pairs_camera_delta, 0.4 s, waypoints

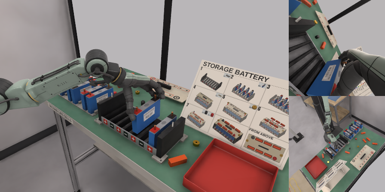R 6 44 768, 42 88 22, 60 -45 66, 115, tips 20 -23 141, 29 138 141, 6 138 142, -16 132 142. Base. Camera 1414, 2 -87 -49

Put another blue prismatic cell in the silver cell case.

position x=-2 y=+3 z=+3 rotation rx=+0.0 ry=+0.1 rz=-0.3 thumb thumb_x=-2 thumb_y=+29 thumb_z=+6 index index_x=-4 index_y=-22 index_z=+6 middle middle_x=+1 middle_y=-14 middle_z=+3 ring ring_x=+0 ring_y=+0 ring_z=+0
